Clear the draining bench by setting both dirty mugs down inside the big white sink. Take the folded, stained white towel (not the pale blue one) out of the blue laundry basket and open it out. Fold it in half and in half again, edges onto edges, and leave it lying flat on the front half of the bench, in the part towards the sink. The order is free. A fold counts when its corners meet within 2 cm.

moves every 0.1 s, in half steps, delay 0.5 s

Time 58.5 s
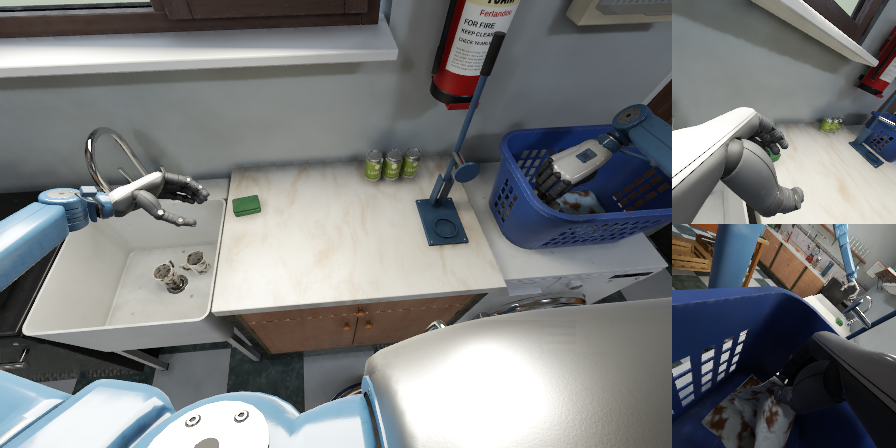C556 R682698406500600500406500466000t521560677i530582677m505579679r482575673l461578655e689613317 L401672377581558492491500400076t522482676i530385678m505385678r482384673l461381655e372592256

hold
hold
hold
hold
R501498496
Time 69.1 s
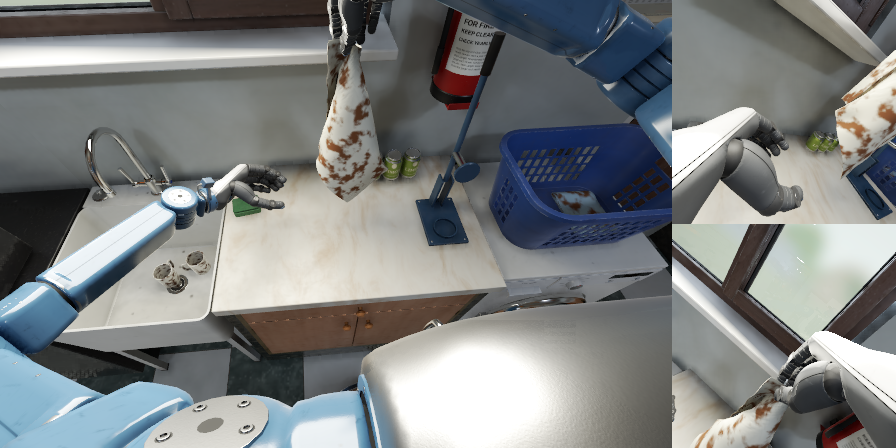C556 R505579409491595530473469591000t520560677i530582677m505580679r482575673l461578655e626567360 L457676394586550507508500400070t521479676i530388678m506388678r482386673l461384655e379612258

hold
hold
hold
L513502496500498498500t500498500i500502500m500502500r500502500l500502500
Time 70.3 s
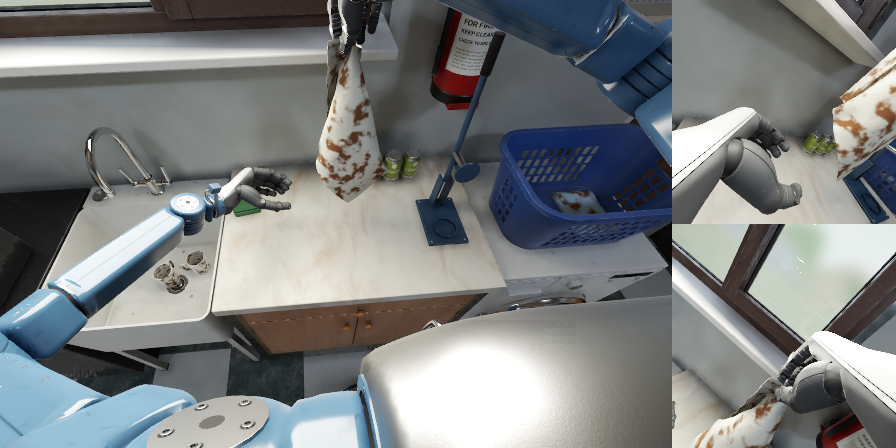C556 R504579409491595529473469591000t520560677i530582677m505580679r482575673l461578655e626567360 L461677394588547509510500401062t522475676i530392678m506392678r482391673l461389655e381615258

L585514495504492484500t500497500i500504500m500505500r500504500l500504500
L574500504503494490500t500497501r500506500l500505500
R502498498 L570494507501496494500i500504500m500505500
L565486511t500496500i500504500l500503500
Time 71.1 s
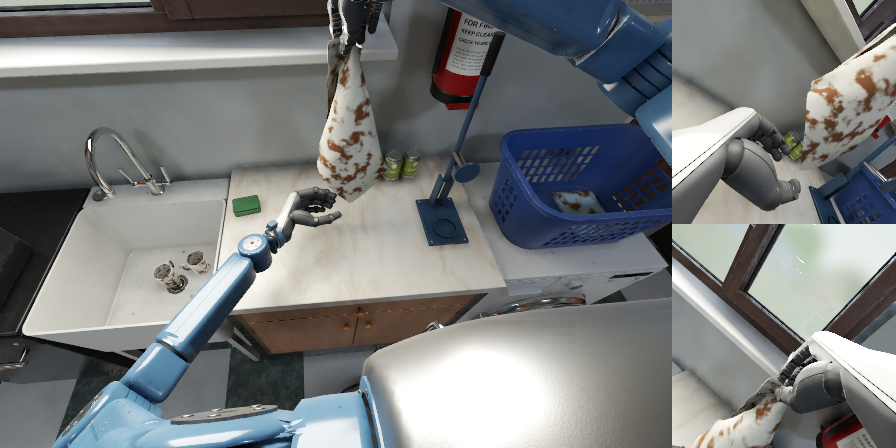C556 R505579409491595529473469591000t520560677i530582677m505580679r482575673l461578655e626567360 L497688390595519524525500403046t522469676i530401678m506401678r482401673l461398655e408654246

Lt500505501i500498500
hold
Lt500500501i500501500m500501500r500503500l500502500
Lt500496500i500504500m500505500r500506500l500505500
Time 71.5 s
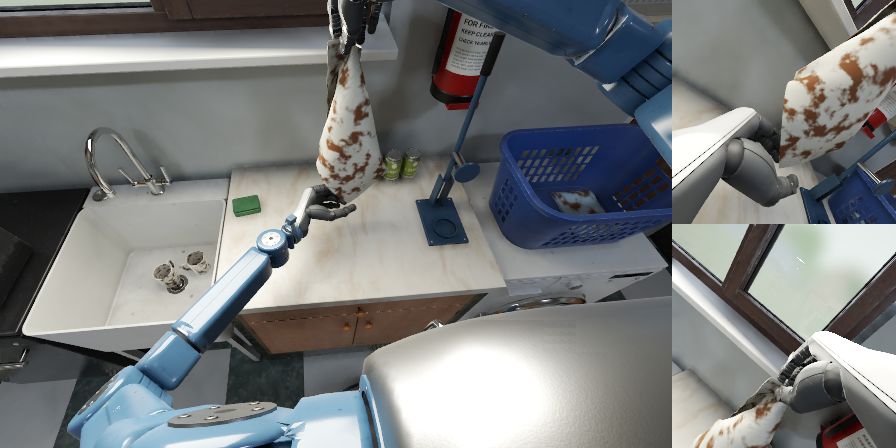C556 R504579409491595529473469591000t520560677i530582677m505580679r482575673l461578655e626567360 L510685393595518525526499403030t522458675i530407677m506406677r483404673l461401655e411655252

Lt500495500r500506500l500505500
Lt500495500i500504500m500505500r500506500l500505500
L503496496t500496500i500504500m500505500r500506500l500505500
Lt500496500i500504500m500505500r500506500l500505500
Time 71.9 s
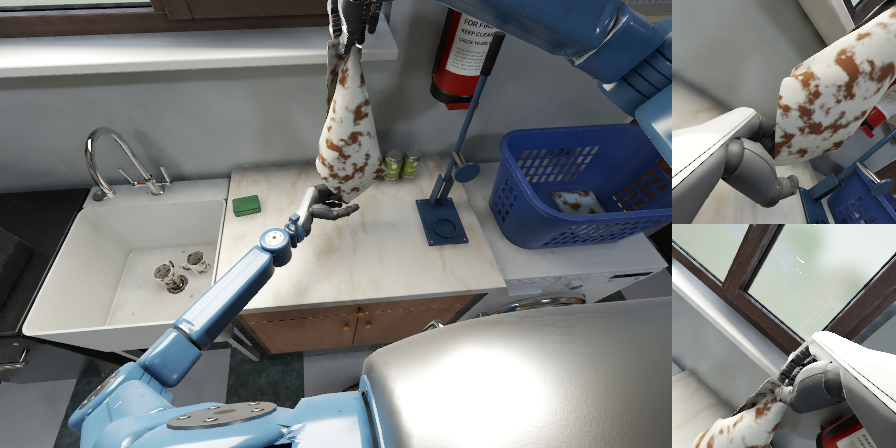C556 R504579409491595530473469591000t520560677i530582677m505580679r482575673l461578655e626567360 L511684394595518525526500403036t522462676i530405678m506405678r483404673l461401655e410655253

Lt500496500i500504500m500505500r500506500l500505500
L502498498t500496500i500504500m500505500r500506500l500505500
Lt499495500i500504500m500505500r500506499l500505500
Lt499495500i500504500m500505500r500506499l500505500
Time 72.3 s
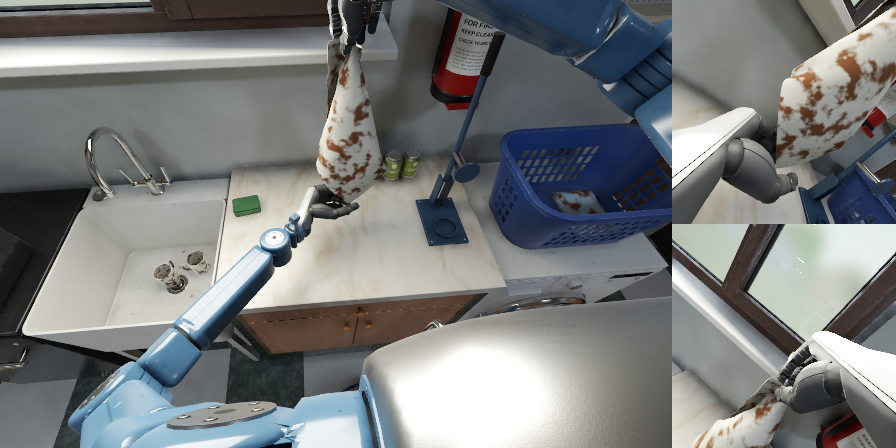C556 R505579409491595530473469591000t520560677i530582677m505580679r482575673l461578655e626567360 L511685394595518525526499403026t522457677i530409678m506411678r483412673l461407655e410655253

Lt500495500i500504500m500505500l500505500
Lt500495500i500504500m500505500l500505500
Lt500495500i500504500m500505500l500505500
Lt500495500i500504500m500503500
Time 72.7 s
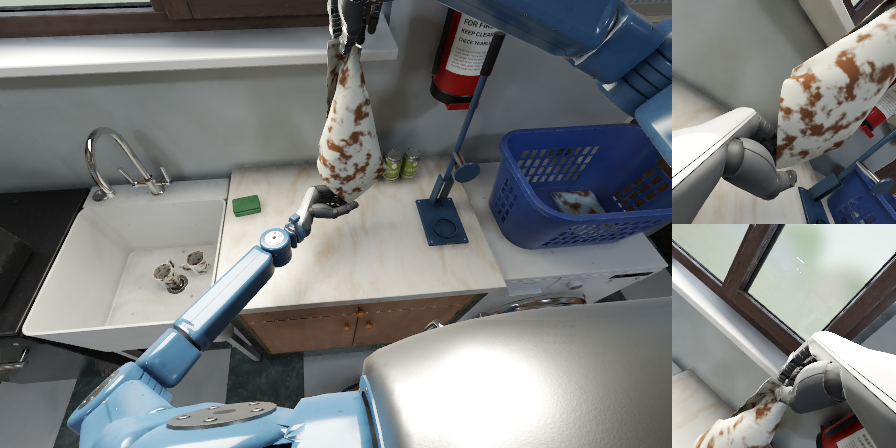C556 R504579409491595530473469591000t520560677i530582677m505580679r482575673l461578655e626567360 L511684394595518525526499403014t522452677i530415678m506418678r482421673l461414655e410655253

Lt500495500i500505500m500503500r500502500l500503500
Lt500495500i500505500m500504500r500504500l500504500
Lt500494500i500506500
Lt500497499i500507499
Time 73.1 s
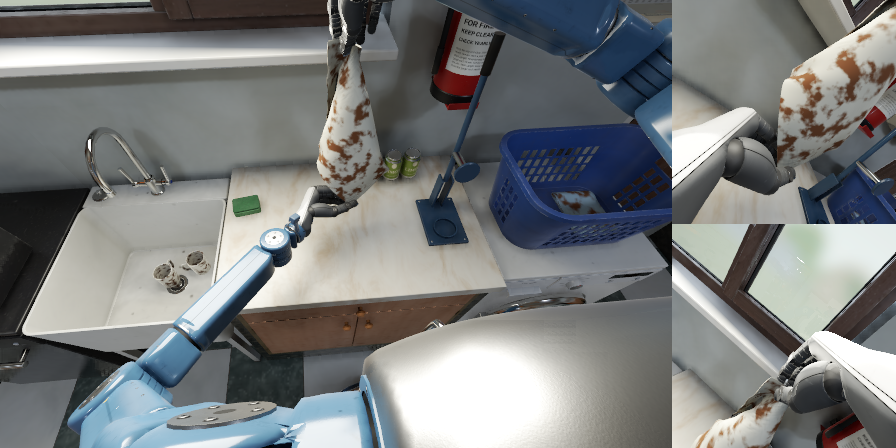C556 R504579409491595530473469591000t520560677i530582677m505580679r482575673l461578655e626567360 L511684394595518525526499403001t521445677i530420678m506425678r482425672l460421655e410655253

Lt501481494i499510496m500506497r500501500
Lt503466487i498518493m501510495
Lt505455480i498523490m501512494
Li498525489
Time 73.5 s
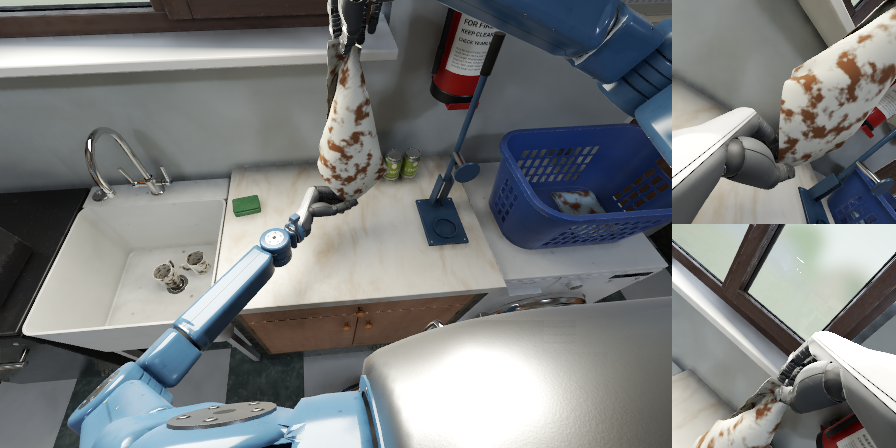C556 R504579409491595530473469591000t520560677i530582677m505580679r482575673l461578655e626567360 L511684394595518525526499403000t521443678i530424679m506428679r482428672l460426655e410655253

hold
Li490521490
Lt503466483i488519492
Li488520491
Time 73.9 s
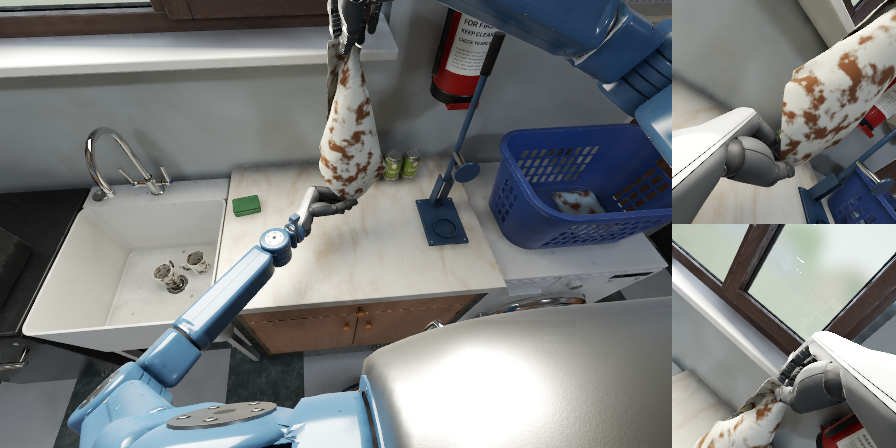C556 R504579409491595530473469591000t520560677i530582677m505580679r482575673l461578655e626567360 L511684394595518525526499403000t521440678i531424680m505429679r482430672l460427655e410655253

hold
Li495525489
Lt508469484
hold
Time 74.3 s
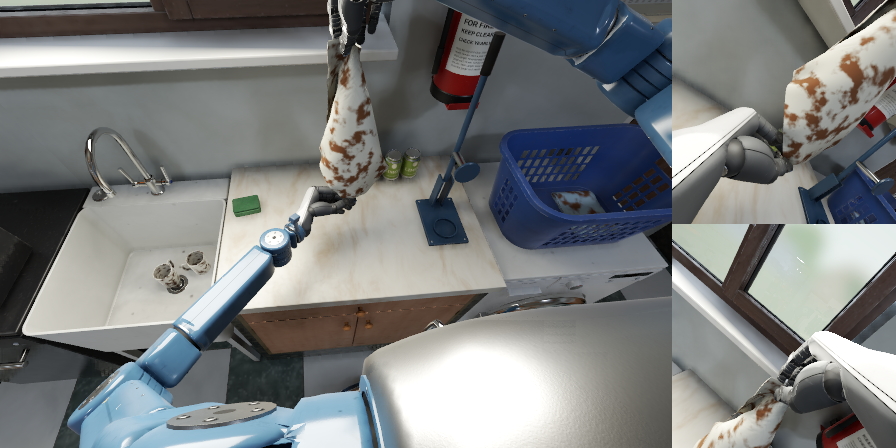C556 R504579409491595530473469591000t520560677i530582677m505580679r482575673l461578655e626567360 L511684394595518525526500403000t522432675i538426679m505432678r482430672l460427655e410655253

hold
hold
hold
hold
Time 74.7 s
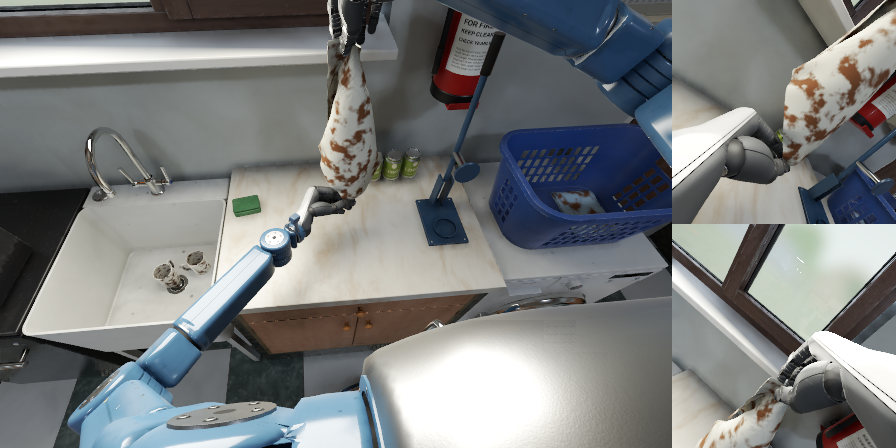C556 R504579409491595530473469591000t520560677i530582677m505580679r482575673l461578655e626567360 L511684394595518525526499403000t517430674i526421680m503430678r482430672l460427655e410655253

hold
hold
hold
hold
